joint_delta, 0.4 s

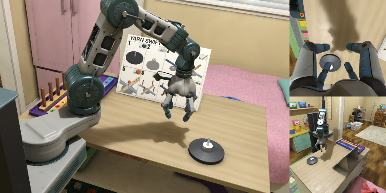R joints 23 27 17 110 1 53 -12, 444 -346 136, 0 -1 -100, 78 -63 1, 70, tips 0 -44 158, 47 0 158, 0 45 158, -46 0 158. Torso joints 585. Base. Camera -529 -485 773, 82 24 -51, 32 -95 7

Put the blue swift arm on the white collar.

R402503423598498484612486t500505499i491500499m500493499r507500498 B500500500
